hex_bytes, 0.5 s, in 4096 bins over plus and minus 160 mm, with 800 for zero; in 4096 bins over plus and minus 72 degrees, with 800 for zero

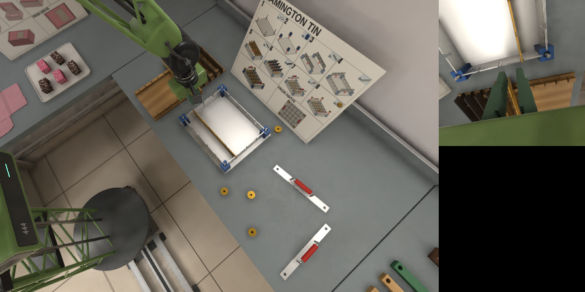R -133 616 375, 0 100 0, -77 0 -64, 17. Base. Camera 1556, -7 95 31, 100 7 0

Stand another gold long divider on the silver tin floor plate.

2F47307FD7FF80580FD62800800800
